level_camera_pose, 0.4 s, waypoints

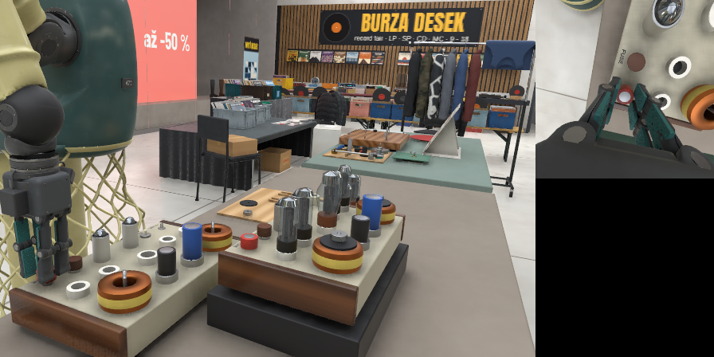R -335 306 605, 0 100 0, 91 0 -41, 25. Base. Camera 409, 1 25 97, 100 -4 0
R416577401500600500591500459025 B500500500

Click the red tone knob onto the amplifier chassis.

R416579401500600500591500459001
